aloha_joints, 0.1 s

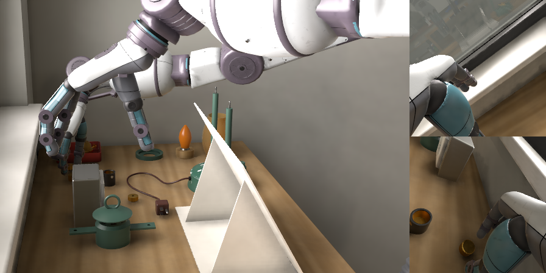R joints 76 19 -14 26 59 -77 -83, 907 -344 43, 1 -1 -100, 42 91 0, 29, tips 21 24 153, 22 92 155, 9 54 93. L joints 112 56 -99 102 63 -62 55, 784 271 310, 1 0 -100, -100 0 -1, 119, tips 21 14 152, 30 -130 154, 6 -130 154. Torso joints 525. Base. Camera 724 1145 598, -11 -95 -30, -99 11 3
[1.958, 0.970, -1.720, 1.784, 1.095, -1.074, 0.961, 1.00, 0.021, 0.014, 0.152, 0.030, -0.130, 0.154, 0.006, -0.130, 0.154, 1.325, 0.332, -0.251, 0.446, 1.023, -1.346, -1.440, 0.24, 0.021, 0.024, 0.153, 0.022, 0.092, 0.155, 0.009, 0.054, 0.093, 0.525, 0.000, 0.000, 0.000]

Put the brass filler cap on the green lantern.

[1.957, 0.969, -1.721, 1.783, 1.094, -1.073, 0.961, 1.00, 0.021, 0.014, 0.152, 0.030, -0.130, 0.154, 0.006, -0.130, 0.154, 1.334, 0.362, -0.401, 0.443, 1.169, -1.314, -1.428, 0.24, 0.022, 0.025, 0.154, 0.022, 0.092, 0.155, 0.009, 0.054, 0.093, 0.525, 0.000, 0.000, 0.000]
